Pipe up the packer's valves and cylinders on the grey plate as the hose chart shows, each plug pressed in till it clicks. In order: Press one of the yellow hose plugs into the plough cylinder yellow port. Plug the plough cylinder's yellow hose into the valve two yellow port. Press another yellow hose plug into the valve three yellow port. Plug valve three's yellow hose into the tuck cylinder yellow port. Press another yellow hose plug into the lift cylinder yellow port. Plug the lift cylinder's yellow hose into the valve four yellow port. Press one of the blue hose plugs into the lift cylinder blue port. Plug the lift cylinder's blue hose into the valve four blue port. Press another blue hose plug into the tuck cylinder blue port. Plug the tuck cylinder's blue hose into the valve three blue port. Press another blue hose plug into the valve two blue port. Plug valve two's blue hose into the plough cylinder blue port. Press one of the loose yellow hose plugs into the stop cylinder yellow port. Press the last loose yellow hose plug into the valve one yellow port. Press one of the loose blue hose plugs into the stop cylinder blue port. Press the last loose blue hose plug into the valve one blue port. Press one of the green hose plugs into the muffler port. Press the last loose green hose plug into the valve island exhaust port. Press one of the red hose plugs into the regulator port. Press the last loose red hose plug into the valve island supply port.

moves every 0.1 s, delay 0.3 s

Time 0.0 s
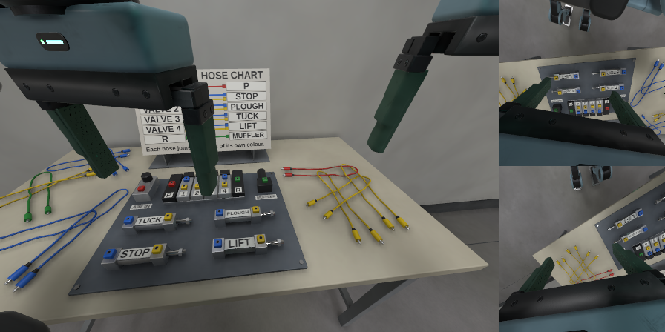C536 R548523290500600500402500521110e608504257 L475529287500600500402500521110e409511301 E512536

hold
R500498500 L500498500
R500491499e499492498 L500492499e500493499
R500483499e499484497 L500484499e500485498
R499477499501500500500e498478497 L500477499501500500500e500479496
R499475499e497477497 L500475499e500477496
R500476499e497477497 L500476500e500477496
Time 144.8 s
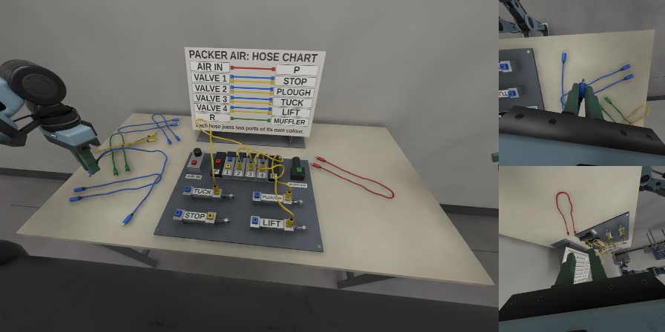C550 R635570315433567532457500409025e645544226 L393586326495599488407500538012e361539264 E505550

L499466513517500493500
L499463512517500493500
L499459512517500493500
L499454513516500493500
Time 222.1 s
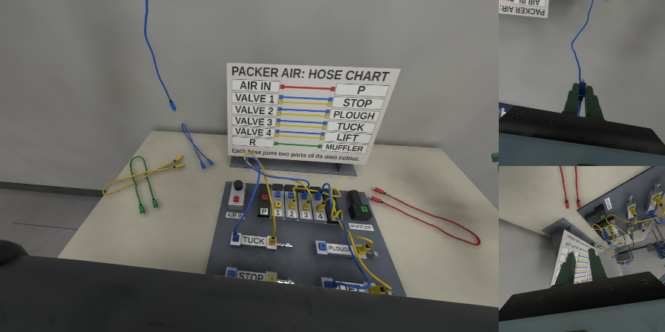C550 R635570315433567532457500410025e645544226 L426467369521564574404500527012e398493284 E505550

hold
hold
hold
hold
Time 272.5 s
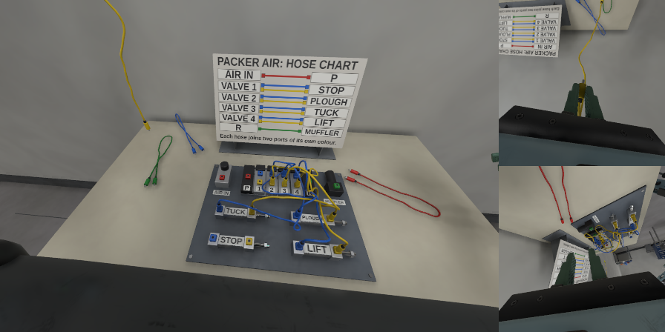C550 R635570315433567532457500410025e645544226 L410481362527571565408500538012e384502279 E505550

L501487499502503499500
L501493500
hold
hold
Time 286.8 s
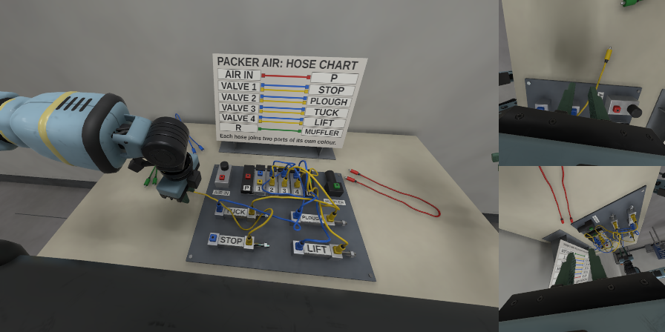C550 R635570315433567532457500410025e645544226 L455607316485599507521496598025e391531298 E505550

L484503519504502519500
L484504520504501518500
L484505520503501516500
L485508519503502514500e521503508
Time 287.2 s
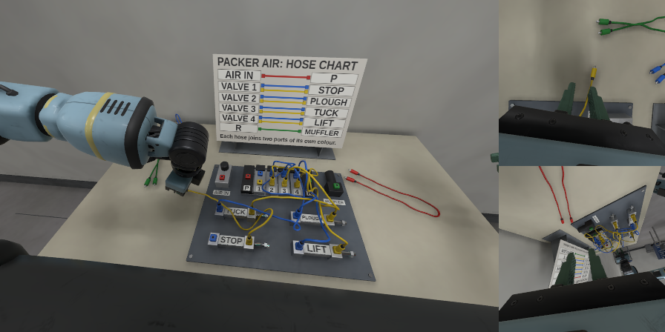C550 R635570315433567532457500410025e645544226 L448609324459590513525498597025e401530303 E505550

L490512513502501510500
L495515507501501506500
L498515503
L499512500
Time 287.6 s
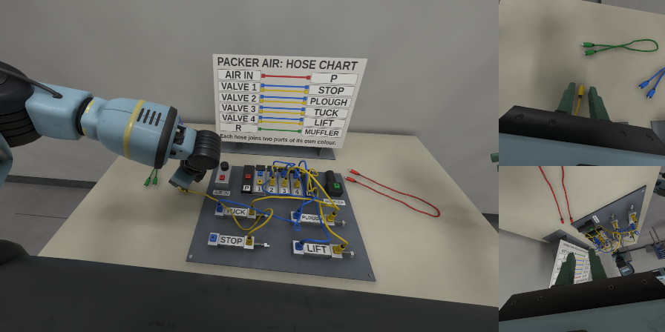C550 R635570315433567532457500410025e645544226 L441611332438577518527499596025e410530307 E505550

L500507499
L501502500
hold
hold
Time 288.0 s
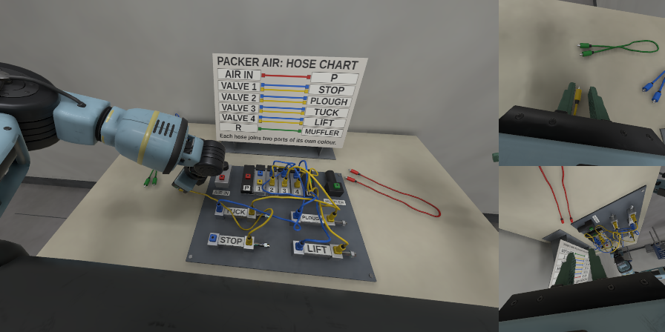C550 R635570315433567532457500410025e645544226 L440617334434573519528500596025e413534309 E505550

L500504500
L500510500500499500500
L500519499
L500524499
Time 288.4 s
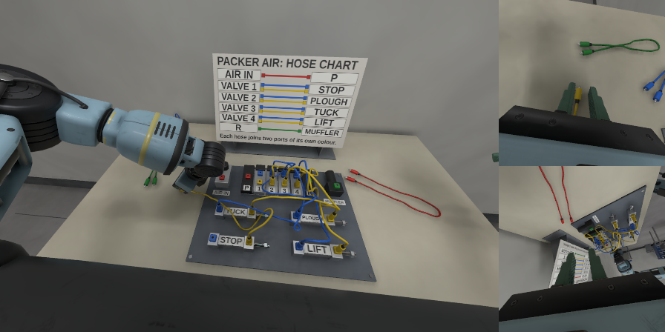C550 R635570315433567532457500410025e645544226 L440618334435573519528500596025e413535309 E505550

L500520500
L500512500
L500507500
L500504500
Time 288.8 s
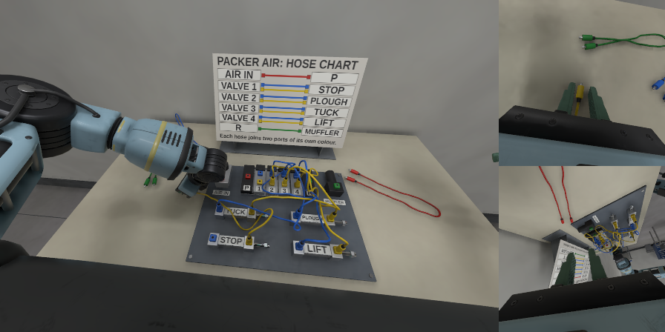C550 R635570315433567532457500410025e645544226 L440625334434573518527500596025e415540310 E505550

L500502500
hold
L500501500500500500475
hold
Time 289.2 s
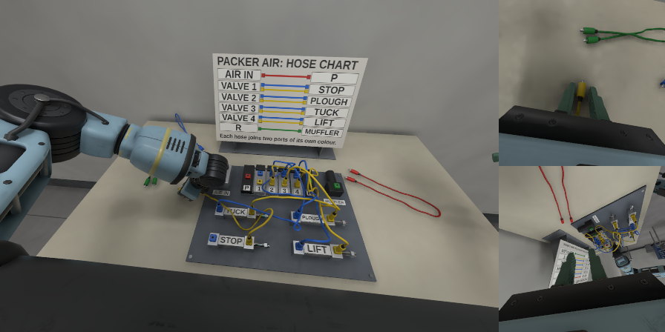C550 R635570315433567532457500410025e645544226 L440629334434573518527500596025e416542310 E505550

hold
hold
hold
hold
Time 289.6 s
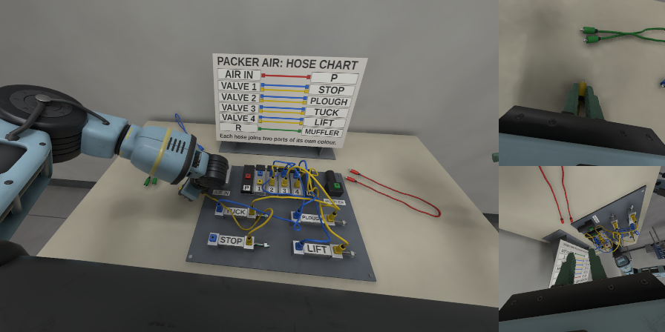C550 R635570315433567532457500410025e645544226 L440629334434573519527500596012e416542310 E505550

L500491500
L501481500e496485498
L504470501498501497500e492476496
L508465501496502494500
L511465502493503490500
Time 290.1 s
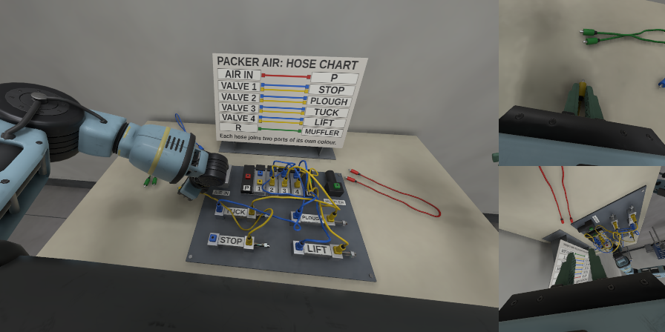C550 R635570315433567532457500410025e645544226 L440626334434573519527500596012e416542310 E505550

L512467503491505487500
L515472503490506485500
L517476504490506485500
L519481505490506485500
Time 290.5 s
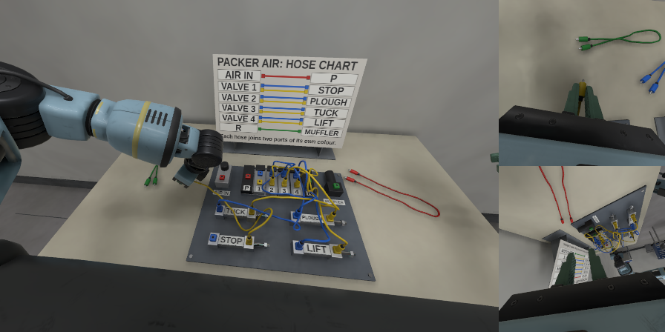C550 R635571315433567532457500410025e645544226 L444612335444581515531504595012e410532308 E505550

L522485505490506485500
L523488505490505485500
L524491506490505485500e501502501
L525493506490506485500e503503502
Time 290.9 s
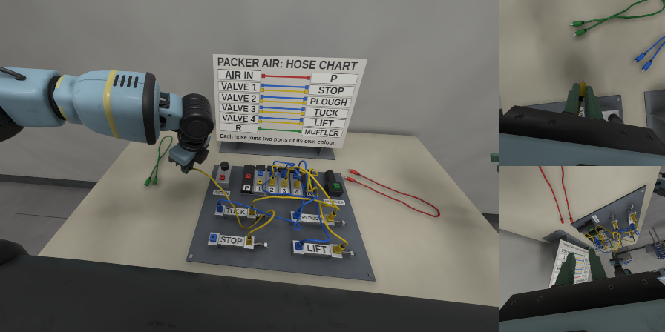C550 R635571315433567532457500410025e645544226 L452602337465594506542510590012e403528304 E505550

L526494505490506485500
L526496505490506485500
L526497506490506485500
L526496506490506485500
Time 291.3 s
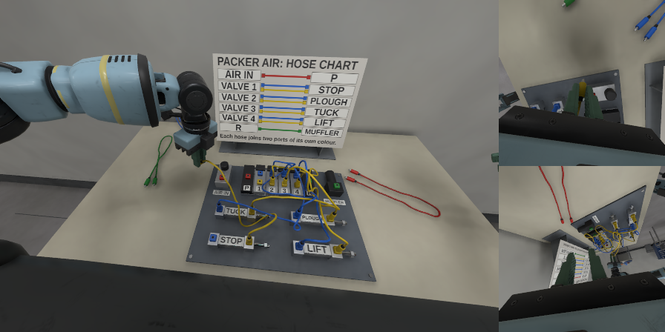C550 R635570315433567532457500410025e645544226 L463598339488599493552513584012e404529304 E505550

L527496506490505485500
L528496506491505485500
L528496506491506485500
L529496506490506485500e523512507
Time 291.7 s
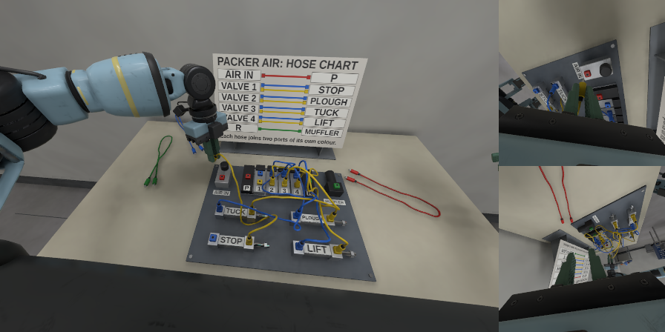C550 R635570315433567532457500410025e645544226 L474596341509597478562512577012e407534307 E505550

L532497505490506485500
L537501502490505485500
L538509497491505486500
L533518491494504491500
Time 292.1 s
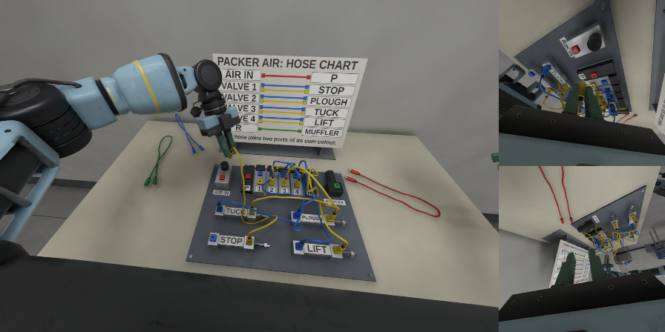C550 R635570315433567532457500410025e645544226 L487594344528588462571508570012e416541310 E505550

L526525486
L519524485500500499500e505511499
L512521486e501508500
L508517489e500507500
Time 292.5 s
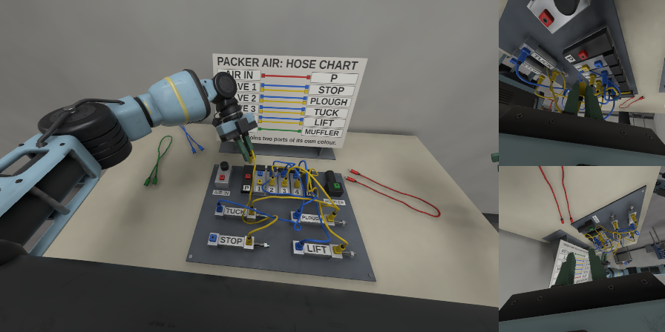C550 R635570315433567532457500410025e645544226 L502600342538578450577503564012e429550312 E505550

L506514492
L505508495
L503506496
L501503498
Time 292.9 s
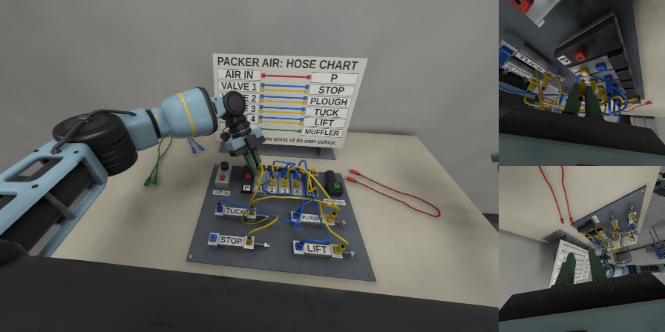C550 R635570315433567532457500410025e645544226 L508608336539578451577502564012e430554312 E505550

hold
L500500500
hold
hold
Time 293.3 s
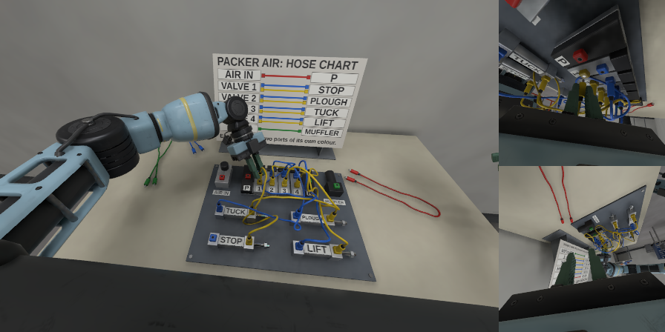C550 R635570315433567532457500410025e645544226 L509610335539578451577502564012e430556311 E505550

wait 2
L501502499500500499500
L501504499500500497500
L500506500
L500507500
L500508500
L500511500
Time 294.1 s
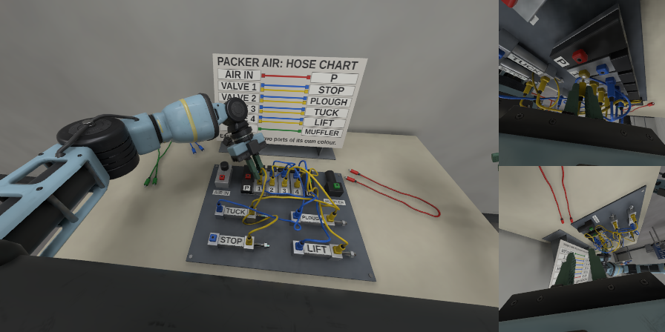C550 R635570315433567532457500410025e645544226 L509611335540577451577501564012e430557311 E505550

L500513499
L500514499
L500511499
hold
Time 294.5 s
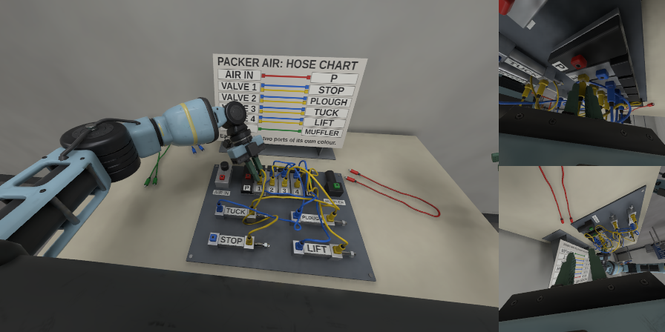C550 R635570315433567532457500410025e645544226 L509614335541576451577500564012e430559311 E505550

L500507499
L500503499
L500501499
L500500499
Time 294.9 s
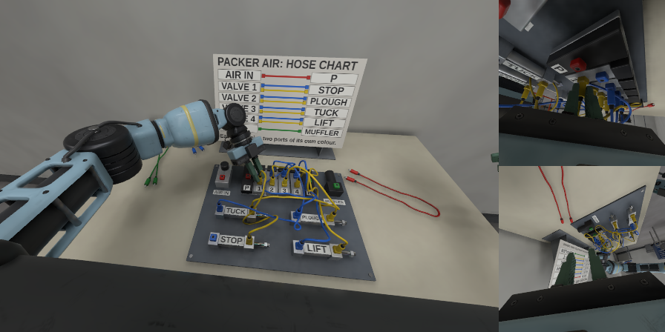C550 R635570315433567532457500410025e645544226 L509615335542576450577500564012e430560311 E505550

L500499499
hold
hold
L500500500
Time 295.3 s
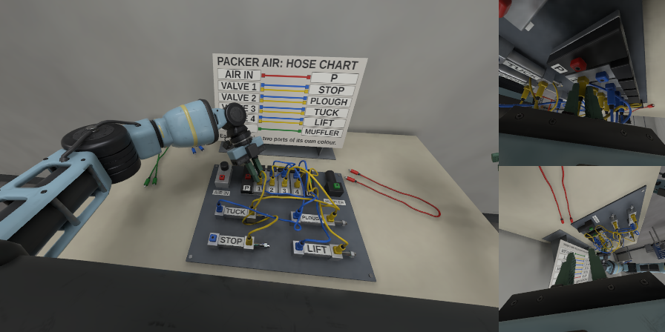C550 R635570315433567532457500409025e645544226 L509615335541577451577500564012e430559311 E505550

L500501500500500500516
hold
hold
hold
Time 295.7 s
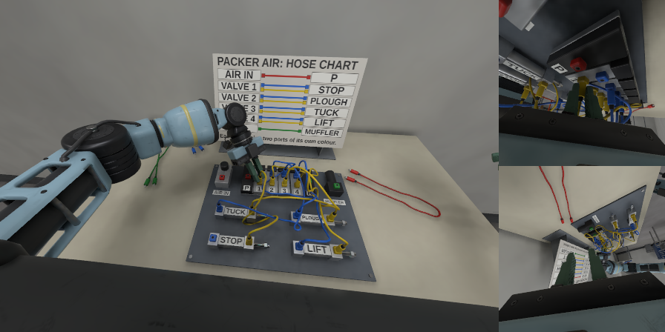C550 R635570315433567532457500410025e645544226 L509615335541577451577500564012e430559311 E505550

L499499500
L497493503
L494486508e499490502
L489480513e498486502
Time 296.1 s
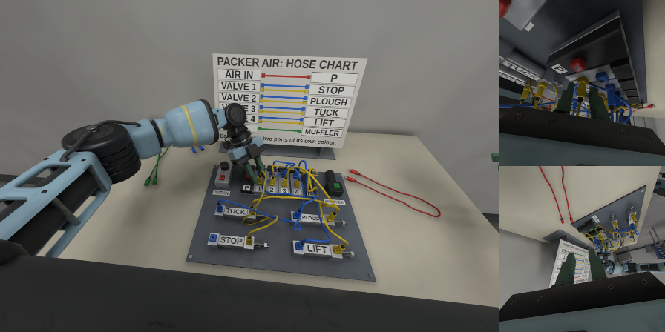C550 R635570315433567532457500410025e645544226 L509615335541577451577500564028e430559311 E505550

L486475516e498485502
L484470519
L483467520
L484464519
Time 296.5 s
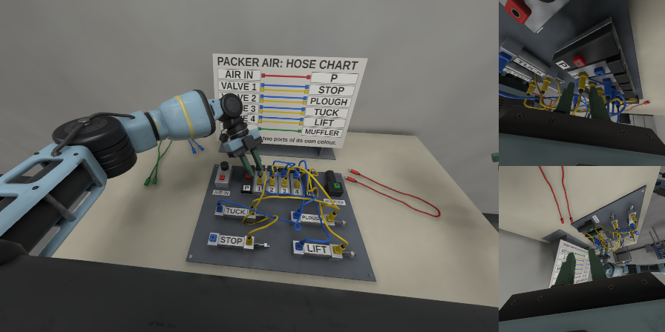C550 R635570315433567532457500410025e645544226 L504606340541577451576500564028e429554312 E505550

L487463517500500500497
L491464513
L494468508e506481501
L496474504
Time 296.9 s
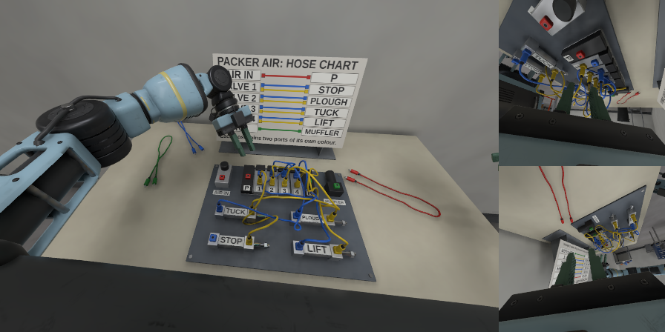C550 R635570315433567532457500410025e645544226 L498593347541577451576500564027e429549312 E505550

L497479503
L499486502
L499490502
hold
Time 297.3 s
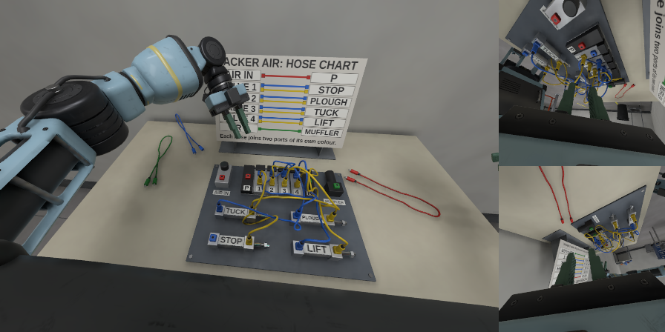C550 R635570315433567532457500410025e645544226 L495580351541577451576500564025e431541312 E505550

hold
L500500500
hold
hold
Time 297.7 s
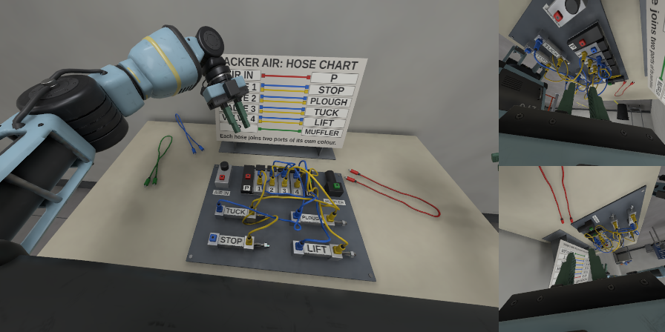C550 R635570315433567532457500410025e645544226 L495576351541577451576500564025e432539312 E505550

B502504500
B507511500
B512518500
B515524500
B518529500
B520531500
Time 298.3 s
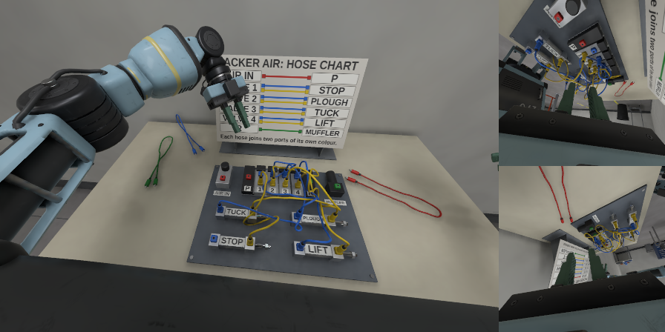C550 R635570315433567532457500409025e644544227 L495576351541577451576500564025e431539313 E505550

L500500500 B520532500
B520531500
B519529500
B516525500
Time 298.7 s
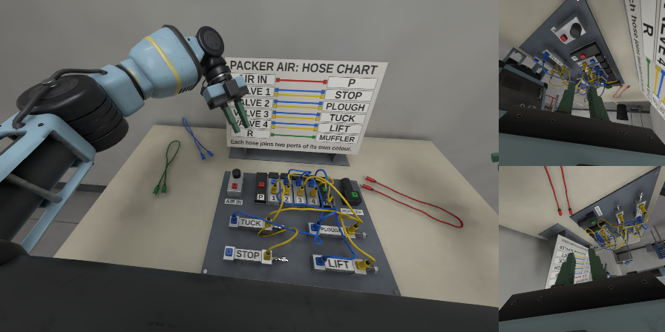C550 R635570315433567532457500409025e645544226 L495576351541577451576500564025e432539312 E505550

B512519500
B508513500
hold
hold
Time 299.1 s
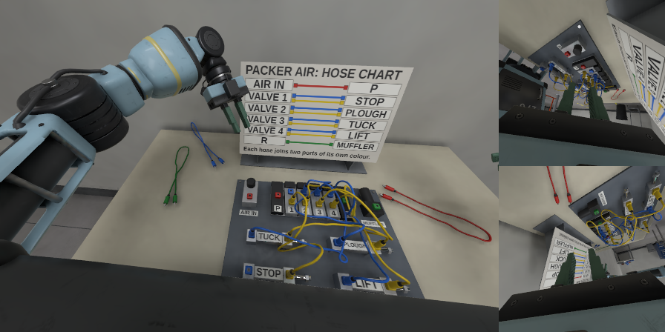C550 R635570315433567532457500410025e646544225 L495576351541577451576500564025e433539312 E505550

hold
hold
hold
hold
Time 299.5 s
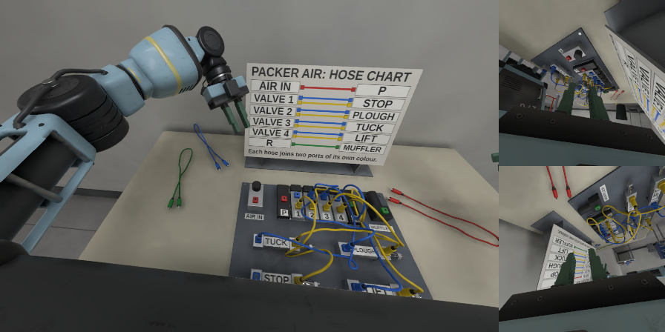C550 R635570315433567532457500410025e645544226 L495576351541577451576500564025e432539312 E505550

hold
hold
L498502500499497501500
L496505501497494503500
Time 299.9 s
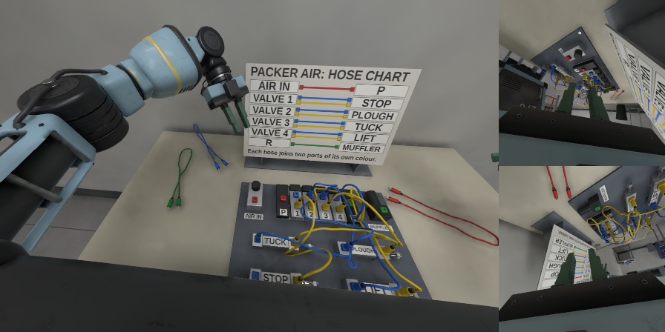C550 R635570315433567532457500410025e645544226 L495576351541577451576500564025e433539312 E505550

L494508502496492505500
L494509502495489506500
L494509502494487507500
L493509502493485508500
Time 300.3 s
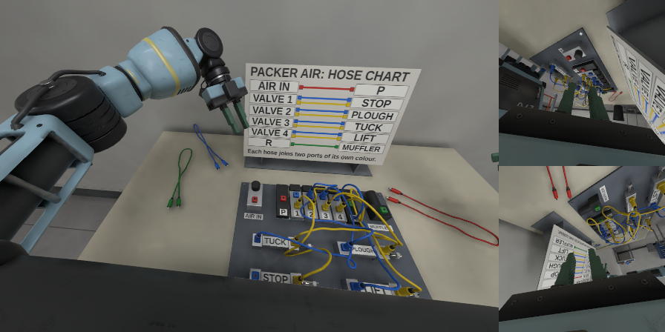C550 R635570315433567532457500410025e645544226 L494577351542577452573503568025e431539312 E505550

L494509503493485508500
L494508503493485508500
L494507502493485508500
L494507502493485508500e494498499
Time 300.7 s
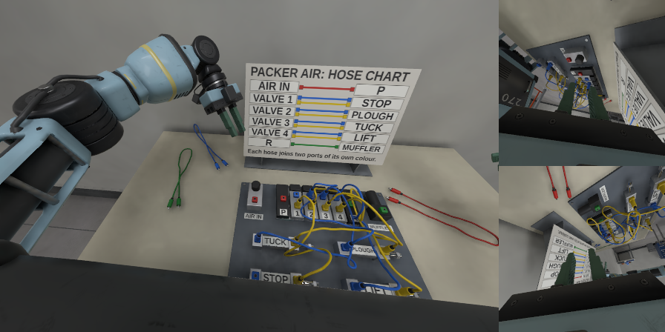C550 R635570315433567532457500410025e645544226 L492581352543577453558517580025e428541312 E505550

L495507502493484508500
L495506502493484508500
L495508502493485508500
L495507502493486508500
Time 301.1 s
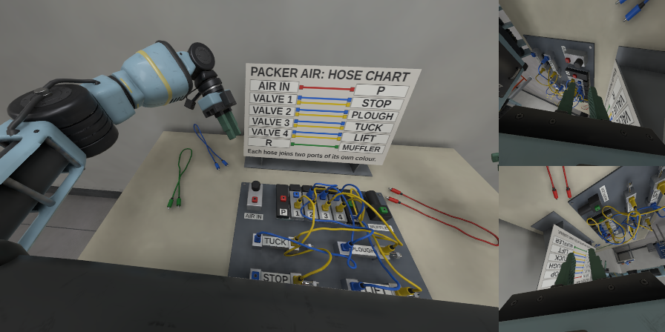C550 R635570315433567532457500410025e645544226 L489585354544577454536532588025e426542312 E505550

L495506502493485508500
L495506502493485508500
L495506502493485508500
L496506501493485508500
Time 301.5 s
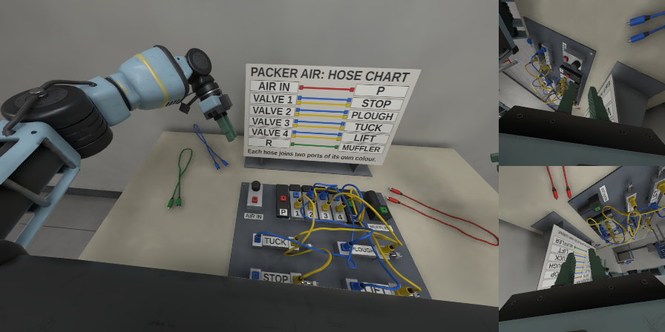C550 R635570315433567532457500410025e645544226 L486588355545578457506546589025e423542311 E505550

L496506501493485508500e496497500
L496506502493485508500e497496500
L495506502493485508500e497498499
L495506502493485508500e497499499
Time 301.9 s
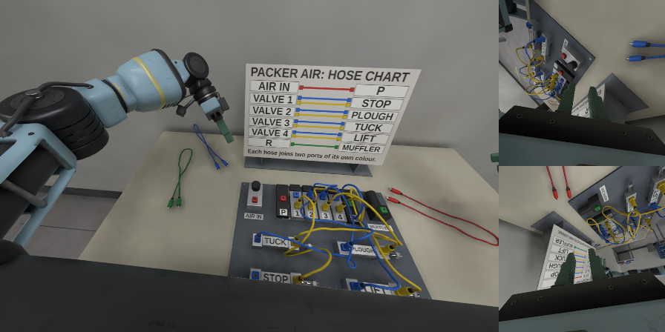C550 R635570315433567532457500410025e645544226 L484591355545579459480554582025e421542311 E505550

L495506502493485508500
L495507502493485508500
L496505502493485508500
L496506502493485508500
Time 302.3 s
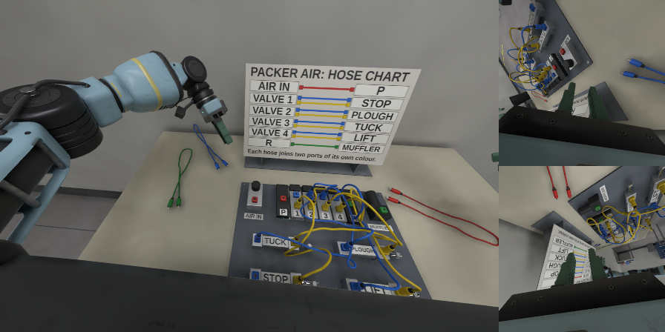C550 R635570315433567532457500410025e645544226 L483593356545580460459558570025e420541311 E505550

L496506502493485508500
L495506501493485508500
L495506501493485508500
L495506502493485508500e500496499
